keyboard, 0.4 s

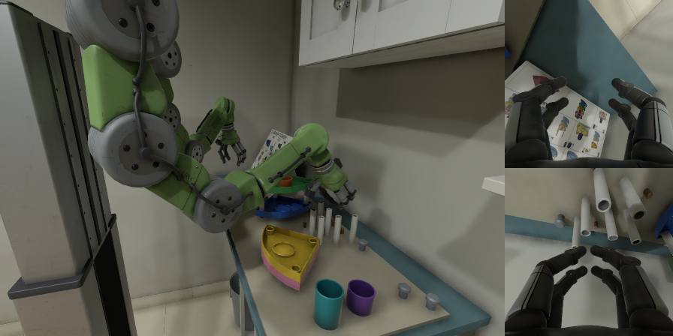R 272 321 700, 50 81 31, -53 0 85, 5, tips 18 -11 147, 18 10 147, -18 10 147, -18 -10 147. L -91 310 1130, 12 98 17, -84 0 55, 66, tips 18 41 147, 18 -41 147, -18 -41 147, -18 41 147. Base. Camera 478, 0 29 96, 100 0 0

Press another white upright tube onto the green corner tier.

R> d4 f11 s3 e1 z23 thumb 0 -12 0 index 0 12 0 middle 0 12 0 ring 0 -12 0
